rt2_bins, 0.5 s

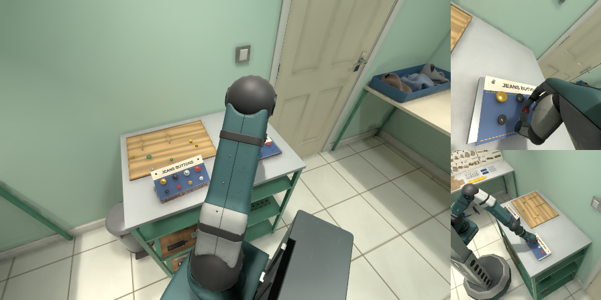R 195 -543 44, 0 0 -100, 21 -98 0, 5, tips 18 32 106, 18 60 108, 7 44 69. Base. Head -60 46. Camera -20 103 748, 35 -60 -72, -87 -50 0

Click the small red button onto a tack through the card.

0 122 126 119 128 128 125 249 128 128 128 128 128 128 128 128 128 128 128 128 128 128
